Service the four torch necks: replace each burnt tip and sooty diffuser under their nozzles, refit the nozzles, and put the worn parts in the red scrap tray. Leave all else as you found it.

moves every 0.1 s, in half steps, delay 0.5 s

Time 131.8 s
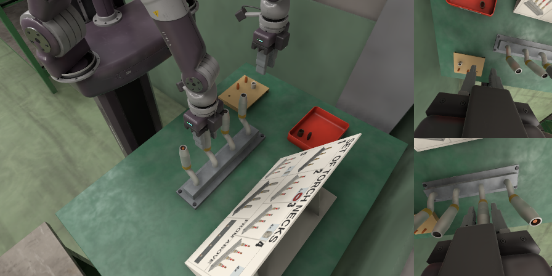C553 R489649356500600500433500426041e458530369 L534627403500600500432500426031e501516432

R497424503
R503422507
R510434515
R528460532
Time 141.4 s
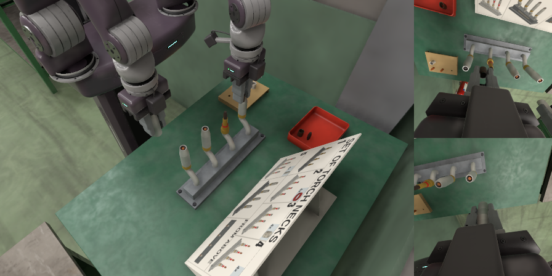C553 R460624348500600500432500426024e428510374 L517624372499600499432499426017e491519417

L589570518
L585572518
L585574520
L585574520
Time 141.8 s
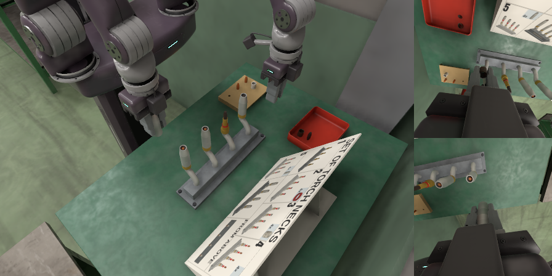C553 R460624348500600500432500426024e428510374 L539631377499600499432499426017e504526417

L585574518
L582570517
R498498501 L573568516
L547552509
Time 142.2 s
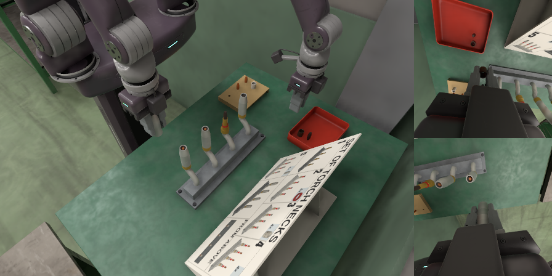C553 R461624348500600500432500426024e428510374 L560648381499600500432499426017e522544415

L522538506
L505520502
hold
hold
